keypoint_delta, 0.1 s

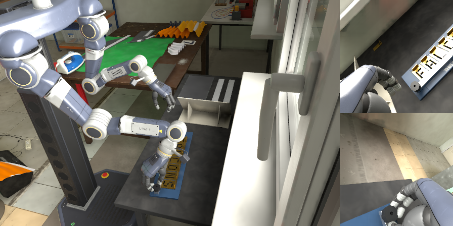R -114 820 698, 0 100 1, -89 0 -46, 15, tips 12 31 123, 22 66 126, 6 56 121, -10 43 56, -22 42 51. L -83 726 1083, 1 100 0, -91 1 41, 43, tips 16 -17 125, 23 -76 125, 6 -76 126, -10 -40 66, -22 -39 59. Base. Camera 1579, -4 57 82, 100 7 0

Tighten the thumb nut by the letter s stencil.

R501499497508500502496500496t502496500i499504500m500505500r500500500l500500500 L500500499500500501500500501t500500500i500500500m500500500r500500500l500500500 B500500500
